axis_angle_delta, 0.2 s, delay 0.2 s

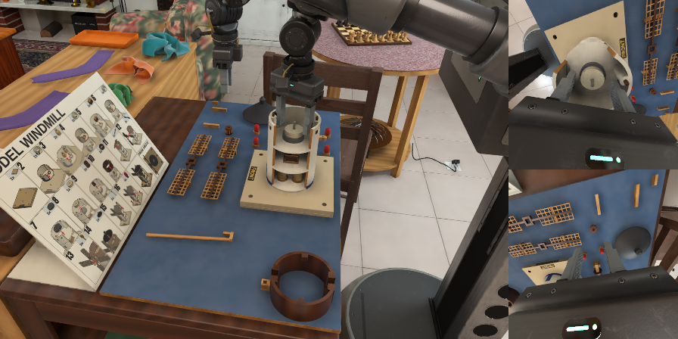R 678 -191 174, 0 0 -100, 3 -100 0, 40. L 470 18 193, 0 0 -100, 87 -49 0, 62. Base. Camera 432 808 661, 13 -78 -61, -99 -17 1

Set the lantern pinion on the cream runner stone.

right position: -0.2 0.0 -3.6; rotation: 0.04 0.02 -1.00 0.9
left position: -1.3 6.8 5.1
base: 0.0 0.0 0.0
